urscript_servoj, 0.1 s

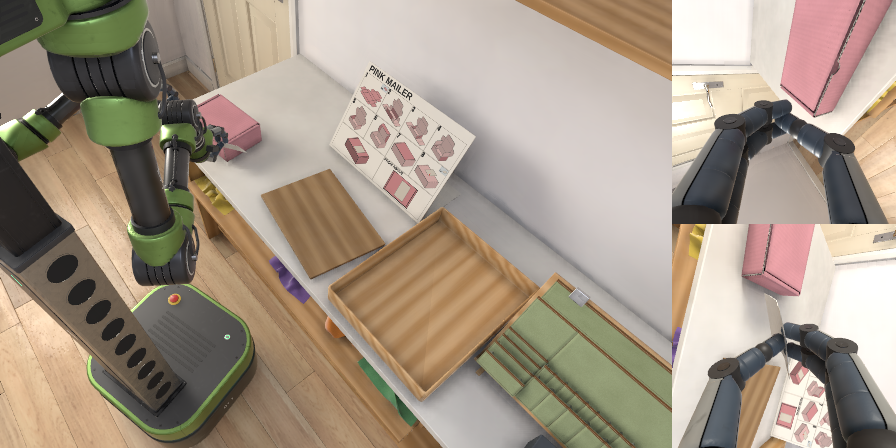R joints -39 -21 128 -5 -95 22, 394 -33 197, 76 22 -62, 59 17 79, 0, tips 0 -6 144, 12 6 146, -12 6 146. L joints -6 -24 129 -2 -89 5, 446 201 204, 83 -1 -56, -56 0 -83, 0, tips 0 -1 142, 12 -1 144, -12 0 145. Torso joints 731. Base. Camera -228 -795 1089, 51 31 -80, 56 -83 4
servoj([-0.6727, -0.3721, 2.2281, -0.0797, -1.6629, 0.3753]) # right
rq_move(255) # right
set_thumb([0.000, -0.006, 0.144]) # right
set_index([0.012, 0.006, 0.146]) # right
set_middle([-0.012, 0.006, 0.146]) # right
servoj([-0.0988, -0.4254, 2.2559, -0.0277, -1.5483, 0.0880]) # left
rq_move(255) # left
set_thumb([0.000, -0.001, 0.142]) # left
set_index([0.012, -0.001, 0.144]) # left
set_middle([-0.012, 0.000, 0.145]) # left
set_torso([0.731])
set_base([0.000, 0.000, 0.0000])

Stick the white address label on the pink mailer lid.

servoj([-0.6672, -0.3758, 2.2305, -0.0772, -1.6596, 0.3701]) # right
rq_move(254) # right
set_thumb([0.000, 0.002, 0.141]) # right
set_index([0.012, -0.007, 0.140]) # right
set_middle([-0.012, -0.006, 0.139]) # right
servoj([-0.1070, -0.4252, 2.2567, -0.0320, -1.5495, 0.0960]) # left
set_thumb([0.000, -0.020, 0.129]) # left
set_index([0.012, 0.016, 0.135]) # left
set_middle([-0.012, 0.018, 0.134]) # left
set_base([0.007, 0.033, 0.0190])
